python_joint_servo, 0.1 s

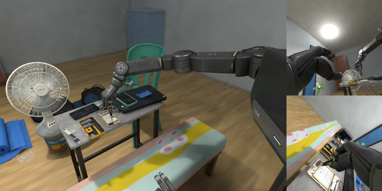R joints 78 36 -89 38 123 -55 -63, 676 -302 102, 4 1 -100, 64 77 3, 6, tips 12 30 104, 20 48 105, 5 50 105, -8 36 46, -19 35 42. L joints -8 42 -38 109 26 38 25, 399 82 110, 53 -82 -19, -42 -7 -90, 41, tips 12 -13 105, 20 -66 106, 5 -66 105, -8 -34 55, -18 -33 50. Torso joints 552. Camera 416 414 602, 11 -86 -50, -99 -12 0
right.servo_j([1.359, 0.627, -1.557, 0.661, 2.144, -0.953, -1.097])
right.gripper.move(0.006)
right.move_thumb(0.012, 0.030, 0.104)
right.move_index(0.020, 0.048, 0.105)
right.move_middle(0.005, 0.050, 0.105)
right.move_ring(-0.008, 0.036, 0.046)
right.move_little(-0.019, 0.035, 0.042)
left.servo_j([-0.145, 0.728, -0.657, 1.896, 0.454, 0.665, 0.442])
left.gripper.move(0.041)
left.move_thumb(0.012, -0.013, 0.105)
left.move_index(0.020, -0.066, 0.106)
left.move_middle(0.005, -0.066, 0.105)
left.move_ring(-0.008, -0.034, 0.055)
left.move_little(-0.018, -0.033, 0.050)
torso.move(0.552)

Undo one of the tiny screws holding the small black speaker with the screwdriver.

right.servo_j([1.363, 0.646, -1.553, 0.695, 2.146, -0.953, -1.100])
right.gripper.move(0.000)
right.move_thumb(0.015, 0.049, 0.096)
right.move_index(0.018, 0.039, 0.101)
right.move_middle(0.005, 0.041, 0.101)
right.move_ring(-0.008, 0.035, 0.047)
right.move_little(-0.018, 0.035, 0.042)
left.servo_j([-0.147, 0.729, -0.657, 1.898, 0.454, 0.665, 0.441])
left.move_little(-0.018, -0.033, 0.049)
